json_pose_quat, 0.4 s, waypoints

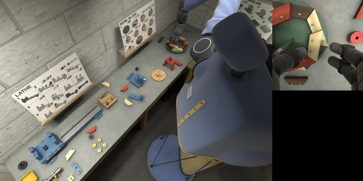R 84 -933 989, 1 0 -100, 44 90 0, 43, tips 0 -33 177, 15 33 179, -15 33 178. Base. Camera 371 380 2106, 4 -53 -84, -100 -8 0
{"arm": {"position": [0.084, -0.933, 0.989], "rotation": [0.004, 0.228, 0.974, 0.001], "gripper": 0.043, "thumb": [0.000, -0.033, 0.177], "index": [0.015, 0.033, 0.179], "middle": [-0.015, 0.033, 0.178]}, "base": [0.000, 0.000, 0.000]}

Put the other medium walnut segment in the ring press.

{"arm": {"position": [0.129, -0.962, 0.995], "rotation": [0.003, 0.015, 1.000, 0.001], "gripper": 0.044, "thumb": [0.000, -0.034, 0.177], "index": [0.015, 0.032, 0.178]}}
